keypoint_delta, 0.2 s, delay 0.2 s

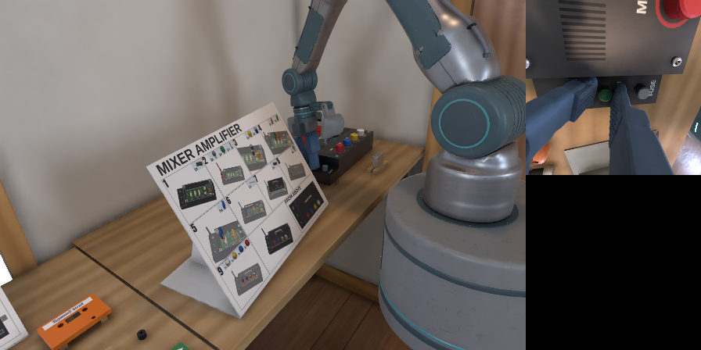R 121 434 960, 13 98 -16, 61 -20 -77, 21. Base. Camera 1282, -3 43 90, 100 7 0

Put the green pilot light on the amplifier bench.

R500502501512496484486505516 B500500500
